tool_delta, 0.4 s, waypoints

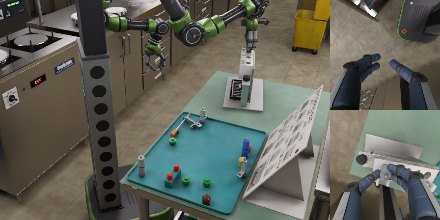R 405 648 1676, 3 100 -8, 9 -9 -99, 13, tips 0 -17 145, 12 13 146, -12 14 146. L -47 862 1908, 18 98 7, -93 19 -33, 20, tips 0 19 145, 12 -18 147, -12 -18 147. Base. Camera 1772, 0 51 86, 100 0 0

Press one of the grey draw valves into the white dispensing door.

R500499512500500500487t500518493i500483492m500484492 L500500500500500500501t500500500i500500500m500500500 B500500500
